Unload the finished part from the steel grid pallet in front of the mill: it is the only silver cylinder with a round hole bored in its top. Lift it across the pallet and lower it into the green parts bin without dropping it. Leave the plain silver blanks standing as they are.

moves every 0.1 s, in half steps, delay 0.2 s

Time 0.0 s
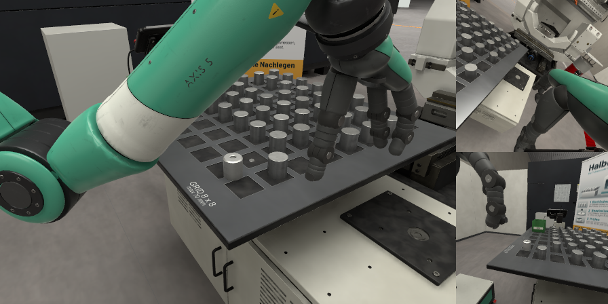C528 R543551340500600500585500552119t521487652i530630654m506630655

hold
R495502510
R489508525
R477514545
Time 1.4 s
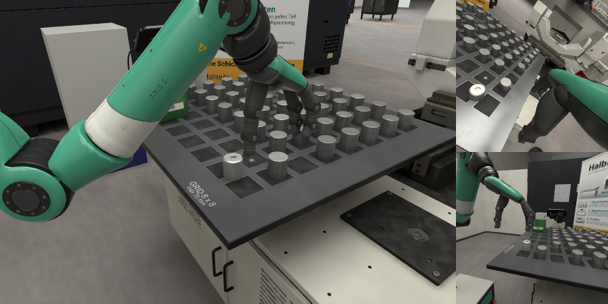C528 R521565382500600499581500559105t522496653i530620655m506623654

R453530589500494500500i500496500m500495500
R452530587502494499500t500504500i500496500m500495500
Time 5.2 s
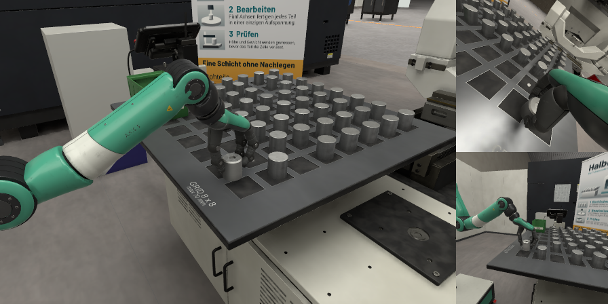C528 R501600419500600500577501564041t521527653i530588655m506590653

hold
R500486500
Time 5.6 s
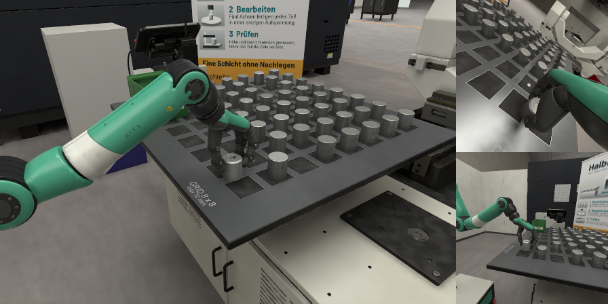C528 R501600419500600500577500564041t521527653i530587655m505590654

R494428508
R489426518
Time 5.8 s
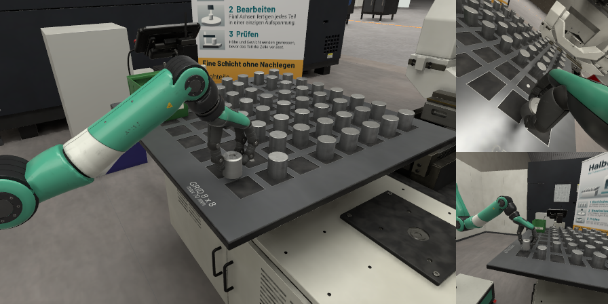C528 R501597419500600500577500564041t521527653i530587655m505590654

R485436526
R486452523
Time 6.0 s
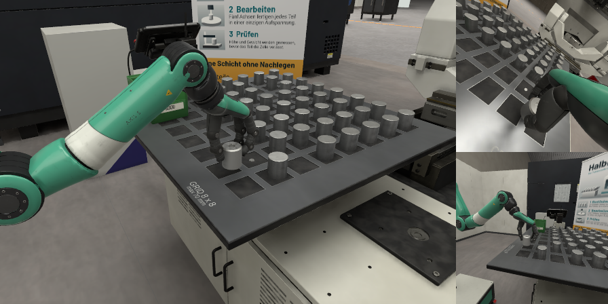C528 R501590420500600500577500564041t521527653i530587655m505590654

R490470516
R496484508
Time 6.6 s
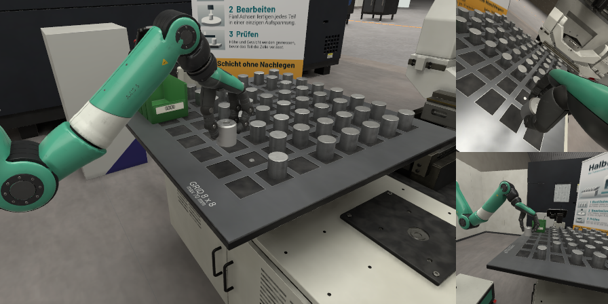C528 R498579425500600500577501564041t521527653i530587655m505590654

R479488534500498500500
R467482555499494498500
R459476570500490500500
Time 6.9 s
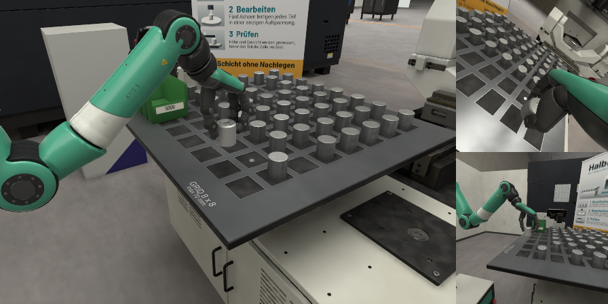C528 R497579426499600500577501564040t521527653i530587655m505590654

R452470580500482500500
R449470585500476500500
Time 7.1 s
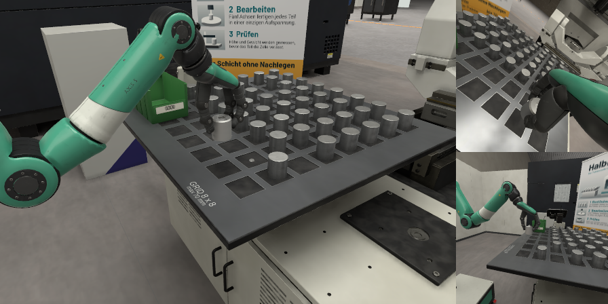C528 R494577432500600500576500565040t521527653i530587655m505590654

R446472588500472500500
R447474590502468499500
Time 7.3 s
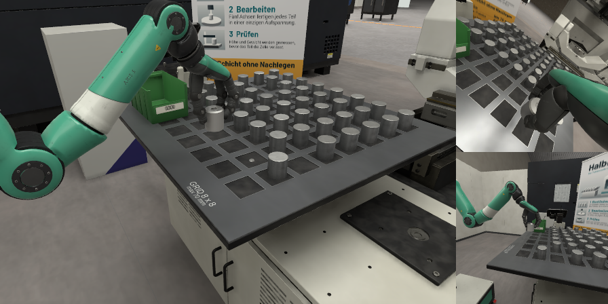C528 R488574441500600499571500570040t521527653i530587655m505590654

R448476588503466501500
R449476585501466502500t505530492
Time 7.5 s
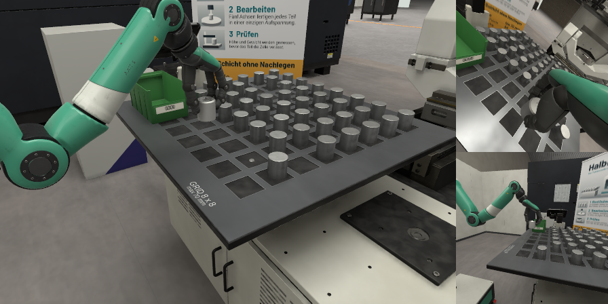C528 R482571451500600499564501577040t521527653i530587655m505590654

R448476586500468500500
R444476589502468499500
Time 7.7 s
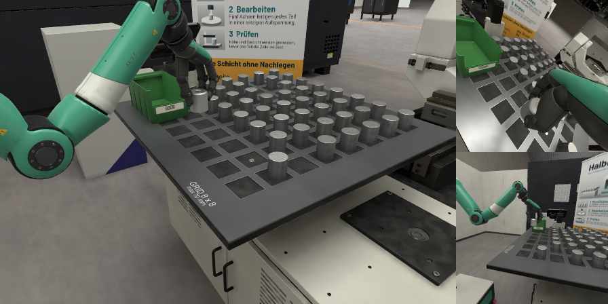C528 R477569460500600499553501585040t521527653i530587655m505590654

R444480589503466501500
R448484588503466501500
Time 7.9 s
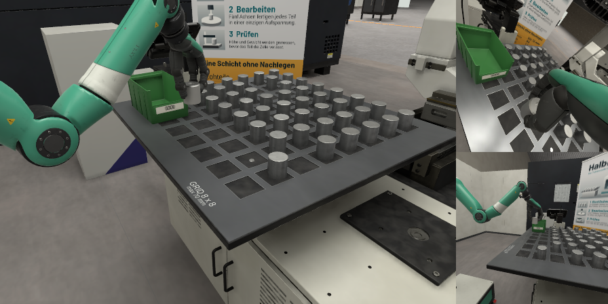C528 R471566470500600499542501591040t522528653i530587655m505590654

R448488586503468501500
R445490585503468501500
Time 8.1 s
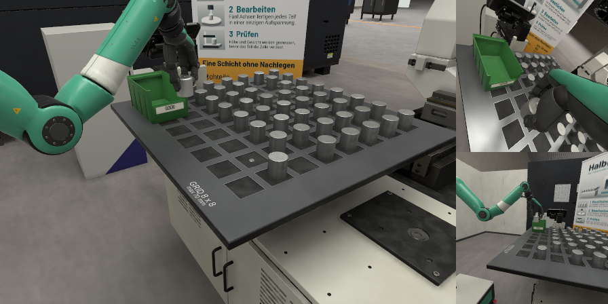C528 R465564480500600499530501595040t522528653i530587655m505590654

R446490587502468499500
R448492588502468499500
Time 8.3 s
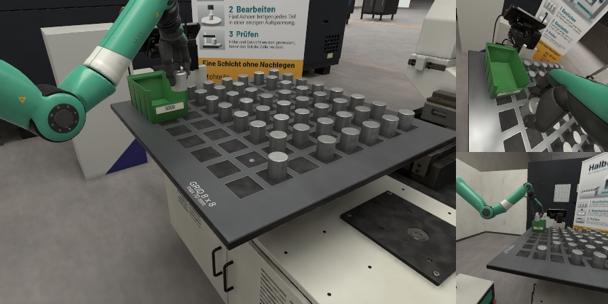C528 R459563490500600499518501598040t522528653i530587655m505590654

R447496590503468501500
R447498592503470501500
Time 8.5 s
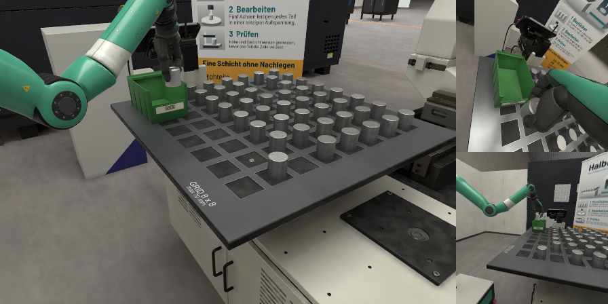C528 R453563499500600499506501600040t522528653i530587655m505590654

R447496592502474499500t502529492
R448496588502478499500
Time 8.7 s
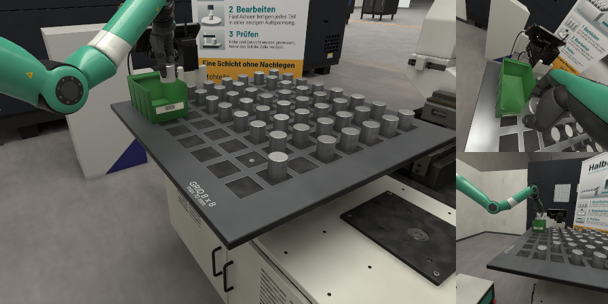C528 R447562509500600499493501600040t522528653i530587655m505590654

R449502583504486501500
R455508575504492501500
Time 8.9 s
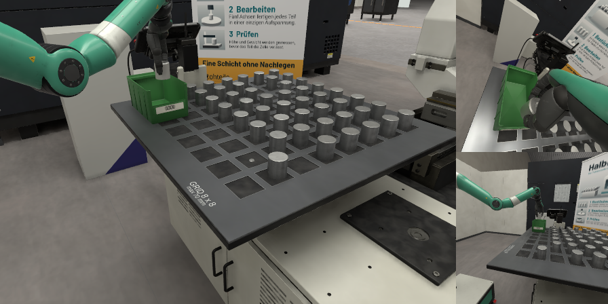C528 R441562519500600498483502598040t522528653i530587655m505590654

R469516554
R484518528
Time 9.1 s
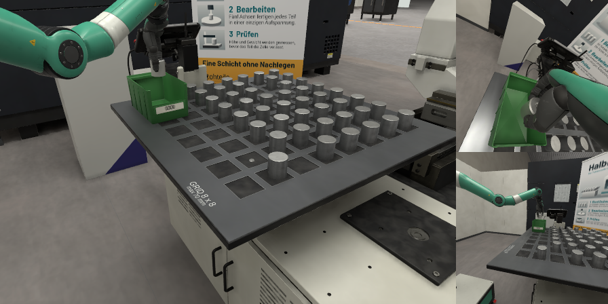C528 R435563529500600499476501597040t522528653i530586655m505590654

R497512509
hold
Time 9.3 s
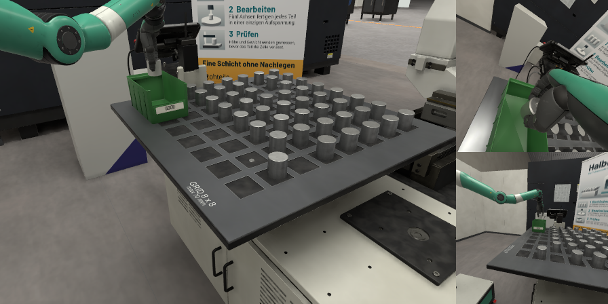C528 R431564535499600499475501597040t522528653i530586655m505590654

hold
hold
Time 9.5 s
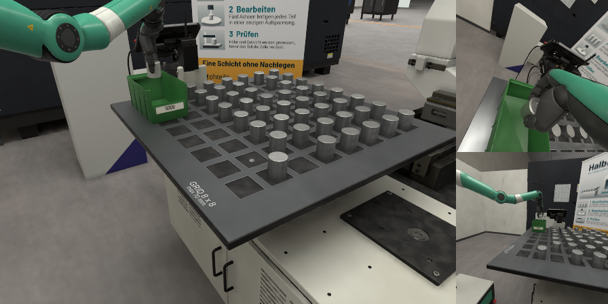C528 R430566537500600499475501597040t522528653i530586655m505590654

hold
R500516500
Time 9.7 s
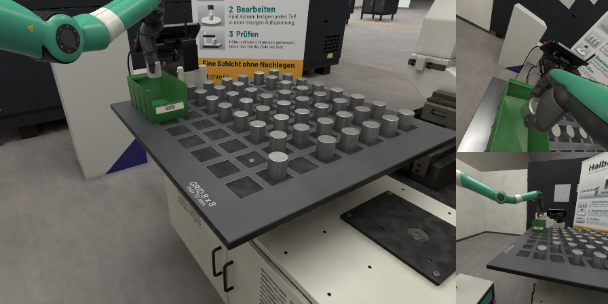C528 R430566537500600500475500597040t522528653i530586655m505590654

R500536500502500499500
R499562498502498499500t502529492m501491497
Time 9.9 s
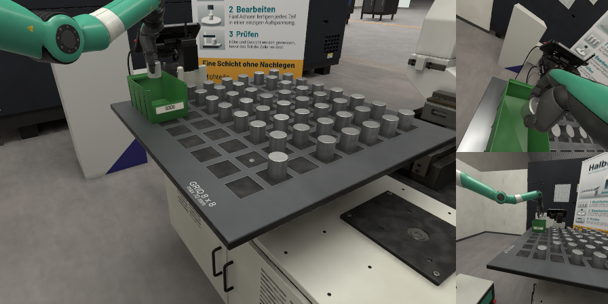C528 R431566537500600500475500597040t522528653i530586655m505590654

R499582496
R499592498502500499500
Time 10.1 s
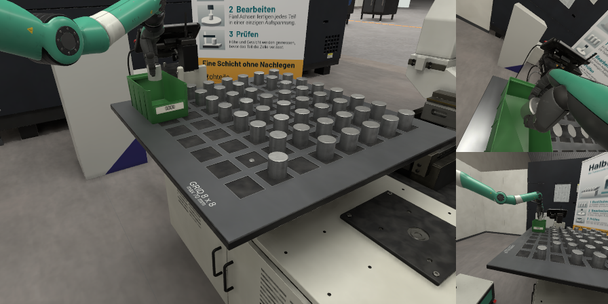C528 R431570537500600500475500597040t522528653i530586655m505590654

R500590500504500499500
R502574499
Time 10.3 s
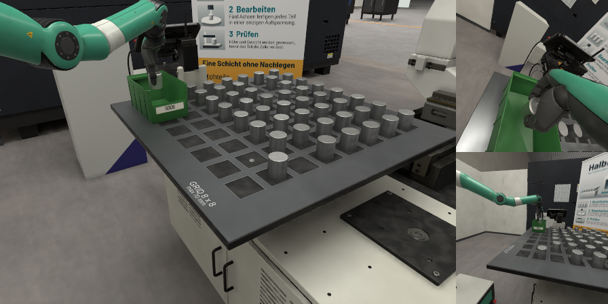C528 R430579536500600500474499597040t522528653i530586655m505590654

R502554499504500499500
R503534501
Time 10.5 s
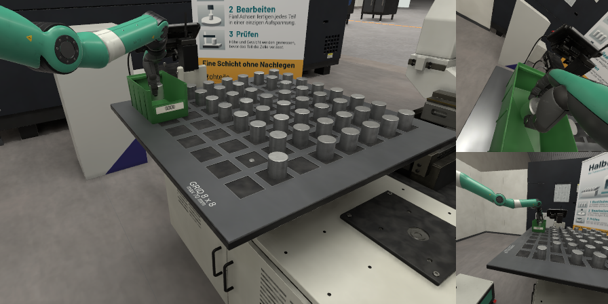C528 R430590536500600501474499597040t522528653i530586655m506590654

R500524500501500497500
R500508500
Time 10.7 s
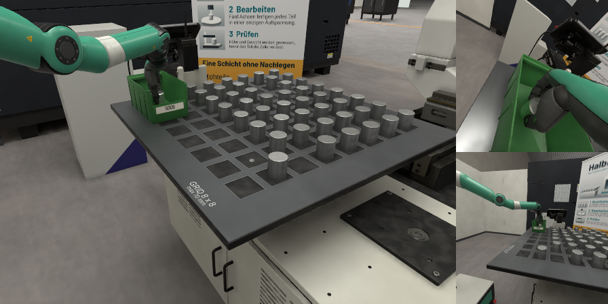C528 R431596537500600502474498597040t522528653i530586654m506590654

R499504498502500499500
hold
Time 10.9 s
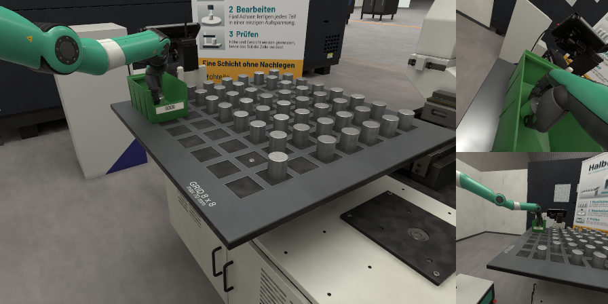C528 R431599537501600503474497597040t522528653i530586654m506590654

hold
R500506500t501522495i499485496m501493498
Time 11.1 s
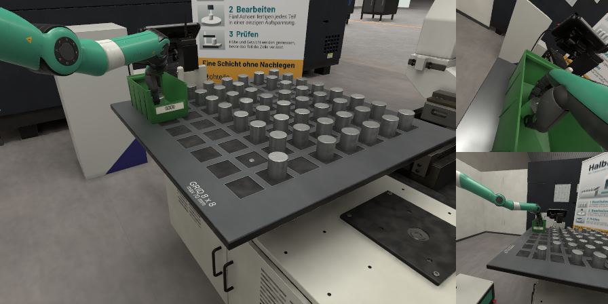C528 R431599537501600503474497597040t522528653i530586654m506590654

Rt500508499i500495499m500498499
Rt500499500i500501500m500501500
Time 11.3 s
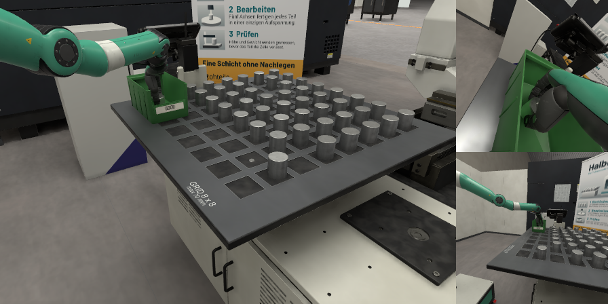C528 R431599537501600504474497597040t522528653i530586654m506590654

Rt500499500i500501500m500501500
Rt500498500i500501500m500501500
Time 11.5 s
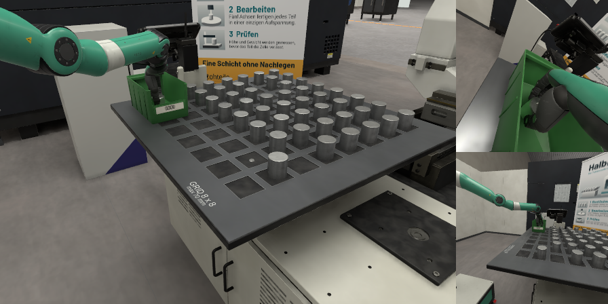C528 R431599537501600503474497597041t522527653i530587655m506590654

Rt500498500i500502500m500502500
Rt500494500i500507500m500506500
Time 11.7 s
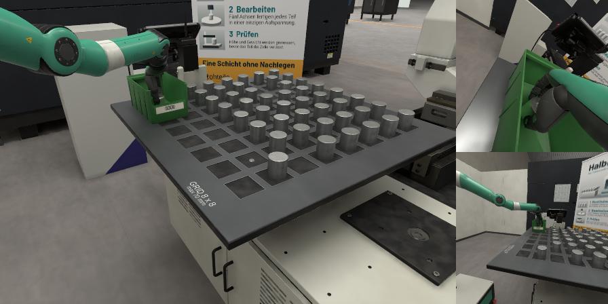C528 R431599537501600504474497597044t522526653i530588655m505592654

Rt500489500i499514500m500512500
Rt500488500i499514500m500512500
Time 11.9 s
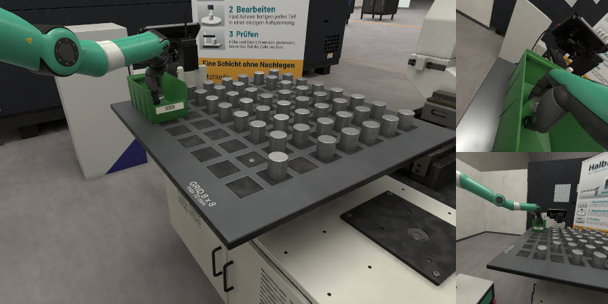C528 R431600537501600504474497597046t522525653i530589655m505593654

Ri500509500m500507500
Ri500503500m500501501
